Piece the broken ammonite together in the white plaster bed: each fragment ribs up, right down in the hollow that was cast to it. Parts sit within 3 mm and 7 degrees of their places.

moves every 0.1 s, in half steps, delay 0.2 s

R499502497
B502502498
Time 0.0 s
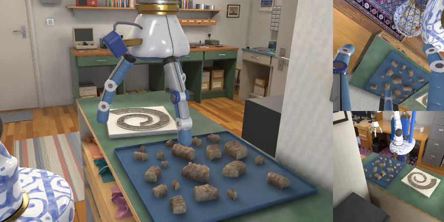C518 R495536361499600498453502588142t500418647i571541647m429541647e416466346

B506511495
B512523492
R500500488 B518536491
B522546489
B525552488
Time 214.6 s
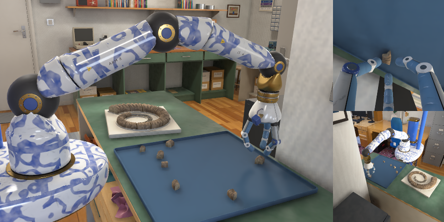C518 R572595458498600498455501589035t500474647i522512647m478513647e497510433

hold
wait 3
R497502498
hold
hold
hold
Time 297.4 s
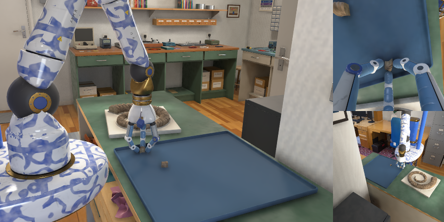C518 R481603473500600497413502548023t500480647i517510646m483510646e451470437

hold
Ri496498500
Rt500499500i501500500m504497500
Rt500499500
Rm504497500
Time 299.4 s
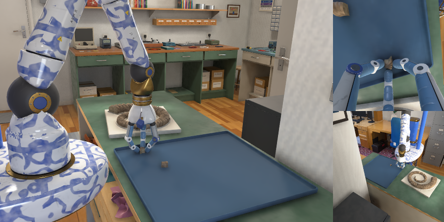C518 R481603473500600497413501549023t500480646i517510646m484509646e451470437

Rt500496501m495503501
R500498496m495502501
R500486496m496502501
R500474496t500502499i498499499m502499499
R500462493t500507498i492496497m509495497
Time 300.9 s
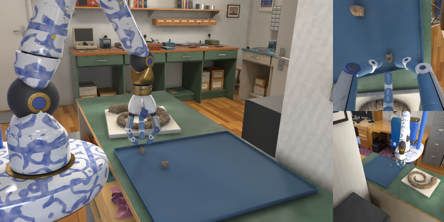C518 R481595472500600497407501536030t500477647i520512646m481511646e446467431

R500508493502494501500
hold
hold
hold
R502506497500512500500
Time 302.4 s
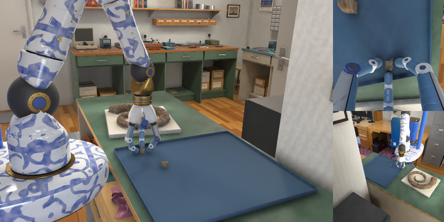C518 R481603472500600497407501538030t500477646i520512646m481511646e452470435

Rt500503500i498499500m502499500
Rt500505500i496498500m503498500
hold
Rt500505500i496498500m504498500
Rt500505500i496498500m504498500
Rt500505500i496498500
Rt500499500i501500500m504498500
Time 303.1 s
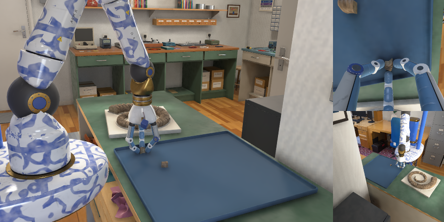C518 R481603472500600497407502538020t500483646i516510646m484509646e452470435

Rt500499500i501500500m504498500
hold
Rm504498500
Rm504497500
Rm504497500
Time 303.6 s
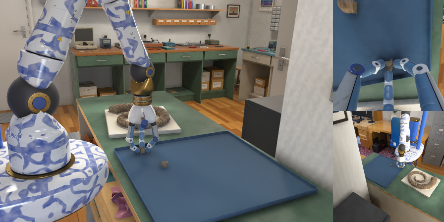C518 R481603472500600497407501538015t500484647i516510647m489506647e452470435

Rm504497500
Rm505497500
Rt500503499i497498499m503499499
Rt500506498i493495497m505497496
hold
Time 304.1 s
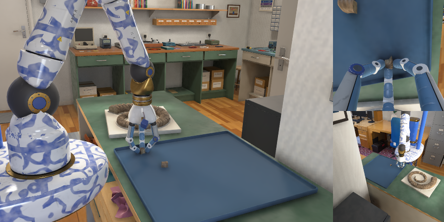C518 R481603472500600497407501538011t500484647i516510647m495503647e452470435

Rt500506498i493495497m505497497
Rm504498498
Rt500504498i494496497
Rt500502499i498498499m501499499
Rt500499500i501500500m499500500
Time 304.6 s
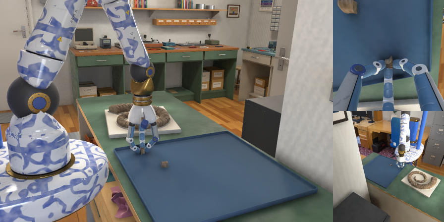C518 R481603472500600497407501538008t500486646i514509646m496502645e452470435

Rt500499500m499501500
Rt500498500i502501500m498501500
Rt500497500i502501500m498502500
Rt500495500i505502500m495503500
Rt500489500i510505500m486509501
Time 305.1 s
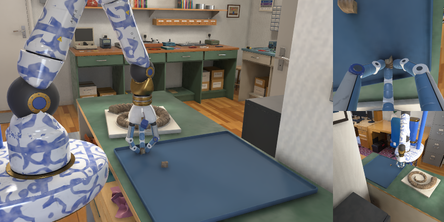C518 R481603472500600497407501538011t500484646i516510646m494503645e452470435

Rt500488500i511506500m486508501
Rt500490500i510505500m489507501
hold
R499492497t500502500i498499500
R499480497i497498500
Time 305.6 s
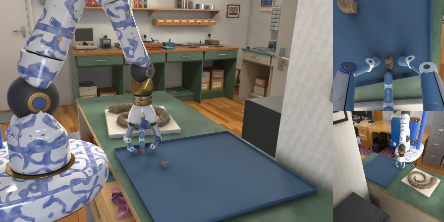C518 R481603472500600497407501538041t500470646i528516646m480512646e452470435

R499468497t500504500
R499462497t500503500i496498500m499500500
R499472497t500499500i500500501m500499500
R500488496t500503499i496498499m505497498
R500498496t500501500i498499500m500501500
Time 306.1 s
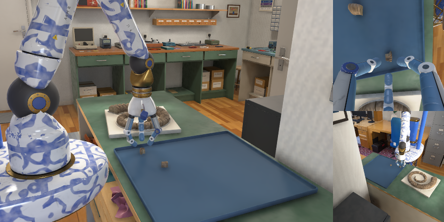C518 R481595472501600497407502538036t500474646i524514646m479512646e446467431

Rt500503500i496498499m503499499
Rt500499501i500500501m499501501
R501502491502488501500t500499500i499500500
R501504487502472501500t500503499i496497499m504497499
R501506487500472500500t500500501i499500500m499500500
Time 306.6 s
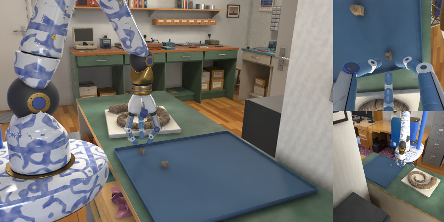C518 R481595472500600497406501535032t500475646i522513646m480512646e446467431

R501510491500482500500t500503500i496498499m503498499
R500508493t500499501i501500501m498501501
Rt500501500
hold
hold
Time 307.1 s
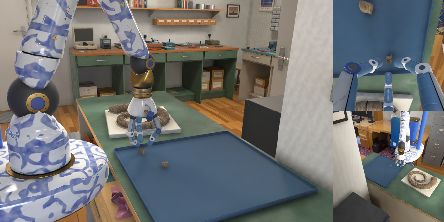C518 R481596470501600498402501520029t500477647i520511646m481511646e447467431

R500512496500504500500
R499524495501508498500
R500528496
R500524496
R501518494
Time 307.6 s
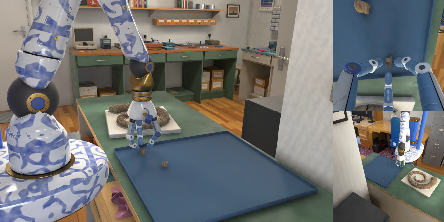C518 R481600470501600498403502524029t500477647i520511647m481511646e450469433

R500514496
hold
Rt500503500i498499500m502499500
R500504496t500505500i496498500m504498500
hold
Rt500505500i496498500m504498500
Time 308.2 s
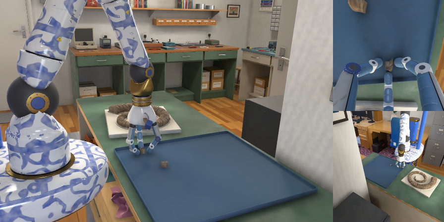C518 R481603470501600498403502524027t500479647i520511646m481511646e452470434

Rt500505500i496498500m504498500
Rt500505500i496498500m504498500
Rt500499500i500501500m504498500
Rt500499500m504498500
Rm504498500
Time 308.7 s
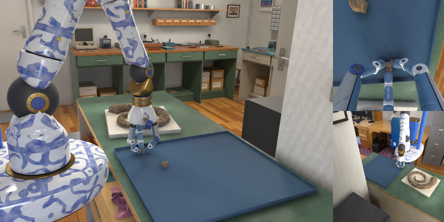C518 R482603470502600498403502524017t500484647i515509647m486508646e452470434

Rt500503499i497498499m501499499
Rt500506497i493495497m504498497
Rt500507497i492494496
Ri494495497m504498498
hold
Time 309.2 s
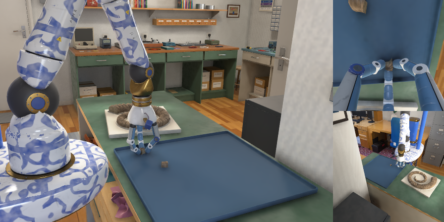C518 R481603470502600498403502524013t500485646i515509646m490506645e452470434

Rt500504499m502499499
R499500497i495495498
R499496497t500503499i496496498
R499488497i497496499m500501500
R499478495t500503499
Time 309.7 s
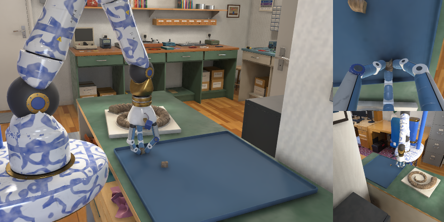C518 R481603470501600498403502524013t500485646i515509646m490506645e452470434

R500466496502504501500
R502454497501508503500
R500450500499520502500
R498452503500532500500
R499464509500538500500
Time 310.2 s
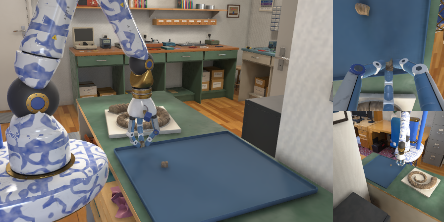C518 R481594471501600498404501529014t500485647i515509647m490506645e444466429

R502478513502538501500
R501490514502538501500
R500498512500538500500
R499502513499538502500
R501502514499538502500
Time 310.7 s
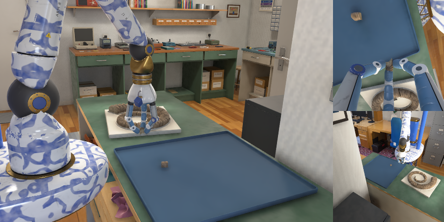C518 R481586475500600498421502561014t500485647i515509647m490506645e440465429

R500502516500538500500
R499502513503538499500e515512541
R501502514503538499500
R500502516500538500500
R500500516500538500500
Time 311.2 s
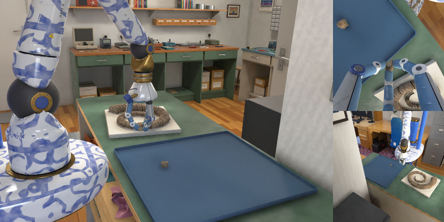C518 R481587481499600498448501585014t500485647i515509647m490506645e441466432

R500500516502538501500
R498500515502540501500
R498500515500538500500
R498500515500538500500
R500502516500538500500m502498499
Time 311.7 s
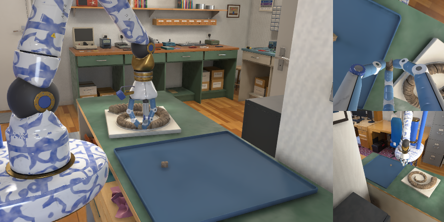C518 R481587486498600498479501598014t500485647i515509647m490506645e442467435

R500502516501538498500
R500502516503538499500i496496498m501499500
R498500515502538501500
R497500517500538500500
R498500515500538500500
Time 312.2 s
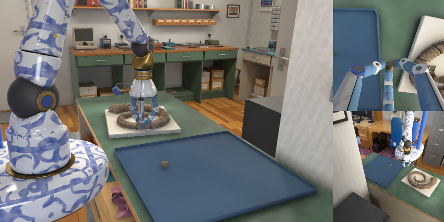C518 R481587492498600499519501598013t500485647i515509647m490506645e442468440

R500500516500538500500
R503500515500538500500
R501502514503538499500
R498502515503538499500
R497500517500540500500
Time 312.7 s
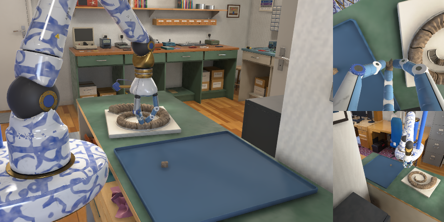C518 R482587498498600499553502585013t500485647i515509647m490506646e442469444

R500500516500538500500
R501502514500538500500m501501500
R499500513500538500500
R498500515503538499500
R498500515503538499500
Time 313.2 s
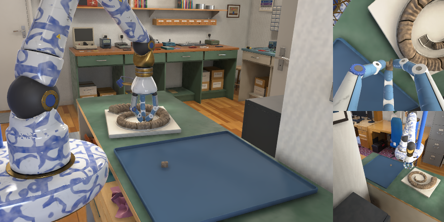C518 R482587503498600500580502560013t500485647i515509647m490506646e441471448

R499500518500538500500
R499500518500538500500
R500500516500538500500
R501500514500538500500
R500500516501538498500
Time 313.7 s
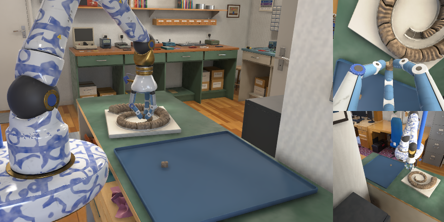C518 R482587509498600501596501527013t500485647i515509647m490506646e440473452

R498500515501538498500
R498502515502540501500
R500502516502540501500e495532553
R498500515501538498500t500502499m502500499
R498500515501538498500
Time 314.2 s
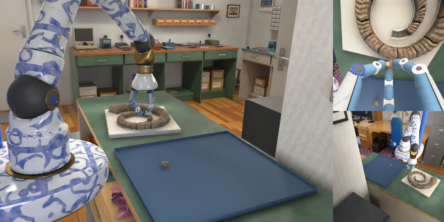C518 R482587514498600502600502490013t500485647i515509647m490506646e438475457

R499500513500538500500
R500500516500538500500
R499502518500538500500
R500500516501538498500
R499502513501538498500
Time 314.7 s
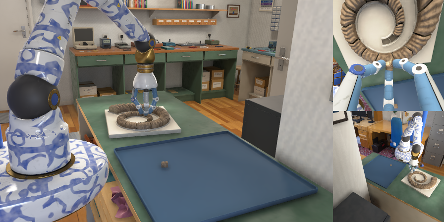C518 R483587519500600502590501456013t500485647i515509647m491506645e436478462

R499500513503538499500
R500500516502538501500
R500500516500538500500
R497500517500540500500
R498500515501540498500
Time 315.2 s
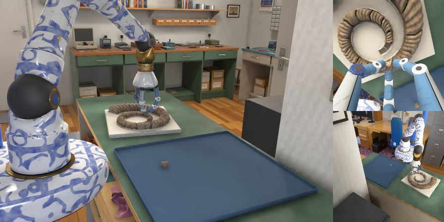C518 R483587524500600502568501426013t500485647i515509647m491506645e434481466

R498500511500538500500
R500498507500538500500
R500502504501536498500
R499512502501532498500
R498524499500526500500
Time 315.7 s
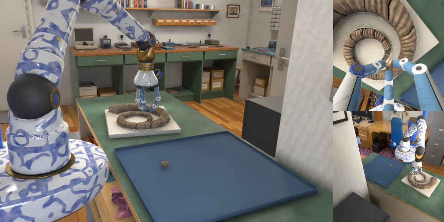C518 R483587528501600501536501407013t500485647i515509647m491506645e432483470

R499534497500516500500
R499538495
R499536495
R499530497
R499518497
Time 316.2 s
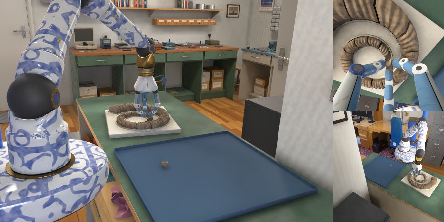C518 R482595528502600501521501402013t500485647i515509647m491506645e433487474

hold
hold
R499500495
hold
R499500497502502501500
R499502497502504501500
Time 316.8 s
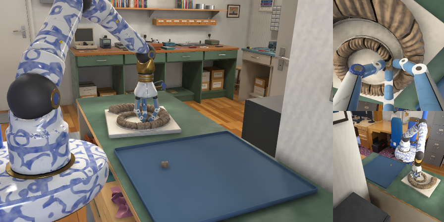C518 R482598528502600501521501402013t500485647i515509647m491506645e433488475

R498504496
R497506498t500502499i496497498m501500499
Rt500501500i499499500m501500500
Rt500499500i501500500m499500500
Ri502501500m499501500
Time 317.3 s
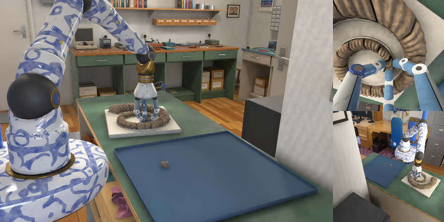C518 R482599529501600502519501402013t500485647i515509647m491506645e433489475

Rt500498500i502501500m498501500
Rt500497500i503501500m498502500
Rt500496500i504502500m497502500
Ri502501500m495503501
Ri500500501m495502501
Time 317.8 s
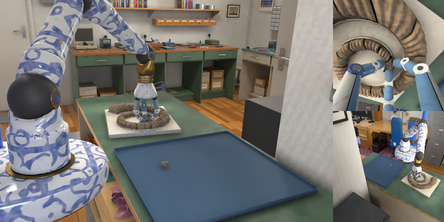C518 R482599529501600502519501402019t500482647i518510647m489507645e433489475

Ri499499500m495502501
hold
R501500498500492500500
R503500502500482500500
R505502503501476498500
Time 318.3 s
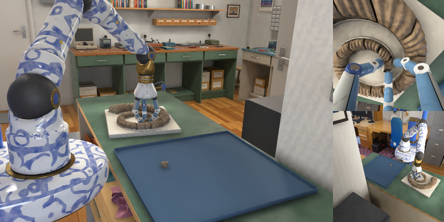C518 R482599529501600502521501402025t500479647i518510647m482510647e433489475

R505502503501476498500
R503500502500476500500
R503502502500476500500
R503502502500476500500
R502500504500478500500
